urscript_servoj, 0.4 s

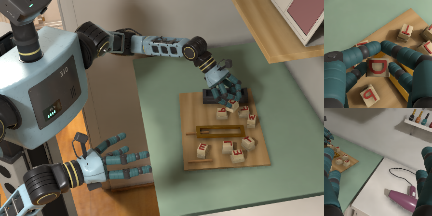R joints 12 33 9 131 -90 61 -131, 466 -136 361, 53 85 -7, 83 -49 28, 112, tips 19 -66 131, 19 66 131, -19 66 131, -19 -66 131. L joints -28 53 31 117 62 -55 88, 482 439 124, 72 -10 -69, -12 -99 1, 0, tips 19 9 127, 19 -4 124, -19 -21 131, -19 21 131. Torso joints 706. Base. Camera 996 -805 1141, -43 66 -61, 87 49 -8
servoj([0.2103, 0.5803, 0.1566, 2.2920, -1.5750, 1.0623, -2.2880]) # right
rq_move(0) # right
set_thumb([0.019, -0.066, 0.131]) # right
set_index([0.019, 0.066, 0.131]) # right
set_middle([-0.019, 0.066, 0.131]) # right
set_ring([-0.019, -0.066, 0.131]) # right
servoj([-0.4842, 0.9238, 0.5366, 2.0448, 1.0788, -0.9681, 1.5379]) # left
rq_move(255) # left
set_thumb([0.019, 0.009, 0.127]) # left
set_index([0.019, -0.004, 0.124]) # left
set_middle([-0.019, -0.021, 0.131]) # left
set_ring([-0.019, 0.021, 0.131]) # left
set_torso([0.706])
set_base([0.000, 0.000, 0.0000])

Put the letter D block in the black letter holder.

servoj([0.2110, 0.5807, 0.1548, 2.2908, -1.5779, 1.0614, -2.2866]) # right
servoj([-0.7061, 0.5847, 0.8373, 2.2533, 0.7411, -1.1010, 1.8337]) # left
set_thumb([0.019, 0.008, 0.126]) # left
set_index([0.019, -0.002, 0.123]) # left
set_middle([-0.019, 0.001, 0.121]) # left
set_ring([-0.019, -0.001, 0.121]) # left
set_base([0.000, 0.000, 0.0003])
